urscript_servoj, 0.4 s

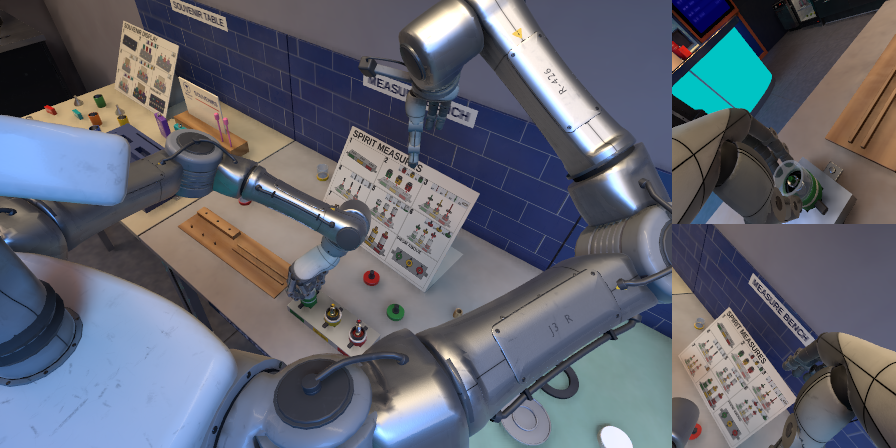R joints 77 63 -36 105 -109 99 -129, 600 -208 500, 0 0 -100, 100 0 0, 104, tips 9 -10 133, 25 112 135, 7 113 135, -11 113 131. L joints 79 12 -92 81 106 -97 -139, 502 -22 83, -1 0 -100, 74 -67 0, 31, tips 15 -26 134, 25 -76 136, 6 -72 135, -11 -46 60. Torso joints 869. Base. Camera -2 -281 892, 65 24 -72, 36 -93 1
servoj([1.3416, 1.1029, -0.6290, 1.8330, -1.9101, 1.7338, -2.2563]) # right
rq_move(0) # right
set_thumb([0.009, -0.010, 0.133]) # right
set_index([0.025, 0.112, 0.135]) # right
set_middle([0.007, 0.113, 0.135]) # right
set_ring([-0.011, 0.113, 0.131]) # right
servoj([1.3789, 0.2011, -1.6112, 1.4088, 1.8465, -1.6949, -2.4193]) # left
rq_move(178) # left
set_thumb([0.015, -0.026, 0.134]) # left
set_index([0.025, -0.076, 0.136]) # left
set_middle([0.006, -0.072, 0.135]) # left
set_ring([-0.011, -0.046, 0.060]) # left
set_torso([0.869])
set_base([0.000, 0.000, 0.0000])

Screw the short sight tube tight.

servoj([1.3413, 1.1023, -0.6296, 1.8316, -1.9108, 1.7329, -2.2573]) # right
servoj([1.3807, 0.1989, -1.6176, 1.4081, 1.8353, -1.6979, -2.4301]) # left
rq_move(176) # left
set_thumb([0.015, -0.025, 0.133]) # left
set_index([0.025, -0.077, 0.136]) # left
set_middle([0.006, -0.073, 0.135]) # left
set_ring([-0.011, -0.045, 0.061]) # left
set_base([0.000, 0.000, -0.0002])
